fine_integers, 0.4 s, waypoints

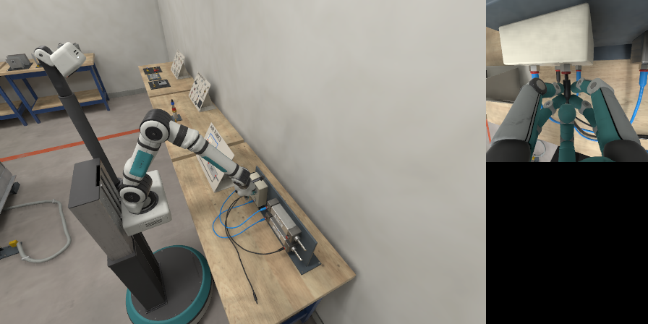R 572 -98 170, 29 32 -90, -78 -46 -42, 18, tips 0 -20 146, 22 -7 147, 7 8 142, 12 -17 93, -8 -4 142. Base. Camera 197 -819 1090, 33 68 -65, 90 -43 1
57246,-9790,16951,-23650,13065,-1452,1832,0,-2034,14595,2177,-657,14653,682,763,14239,1237,-1686,9298,-789,-387,14201,0,0,0

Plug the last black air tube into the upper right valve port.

57947,-9805,17154,-23641,13090,-1458,1737,0,-2412,14690,2134,-673,14604,-345,-428,13155,1209,-1664,9295,562,302,13125,-34,-23,0
